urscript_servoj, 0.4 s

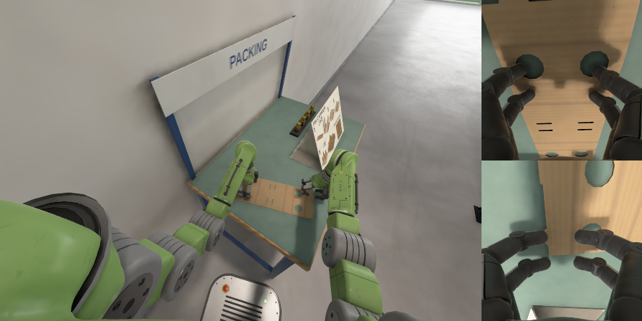R joints 5 7 53 38 146 122 45, 570 -209 27, 0 14 -99, 2 99 14, 28, tips 18 -22 131, 18 22 131, -18 22 131, -18 -22 131. L joints -11 16 16 76 58 -137 -122, 537 85 16, -1 -10 -100, 99 -11 0, 79, tips 18 44 146, 18 -51 146, -18 -44 146, -18 46 146. Torso joints 756. Base. Head 14 50. Camera 106 18 748, 62 16 -77, 24 -97 0
servoj([0.0949, 0.1209, 0.9250, 0.6578, 2.5550, 2.1207, 0.7864]) # right
rq_move(198) # right
set_thumb([0.018, -0.022, 0.131]) # right
set_index([0.018, 0.022, 0.131]) # right
set_middle([-0.018, 0.022, 0.131]) # right
set_ring([-0.018, -0.022, 0.131]) # right
servoj([-0.1888, 0.2823, 0.2717, 1.3313, 1.0087, -2.3954, -2.1220]) # left
rq_move(96) # left
set_thumb([0.018, 0.044, 0.146]) # left
set_index([0.018, -0.051, 0.146]) # left
set_middle([-0.018, -0.044, 0.146]) # left
set_ring([-0.018, 0.046, 0.146]) # left
set_torso([0.756])
set_base([0.000, 0.000, 0.0000])
set_head([0.2474, 0.8779])

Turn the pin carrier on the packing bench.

servoj([0.0952, 0.1122, 0.9337, 0.6624, 2.5520, 2.1260, 0.7834]) # right
rq_move(196) # right
set_thumb([0.018, -0.023, 0.131]) # right
set_index([0.018, 0.023, 0.131]) # right
set_middle([-0.018, 0.023, 0.131]) # right
set_ring([-0.018, -0.023, 0.131]) # right
servoj([-0.1895, 0.2504, 0.3586, 1.3451, 1.1046, -2.5202, -2.0240]) # left
rq_move(126) # left
set_thumb([0.018, 0.045, 0.146]) # left
set_index([0.018, -0.039, 0.147]) # left
set_middle([-0.018, -0.044, 0.147]) # left
set_ring([-0.018, 0.043, 0.147]) # left
set_base([0.000, 0.000, -0.0003])
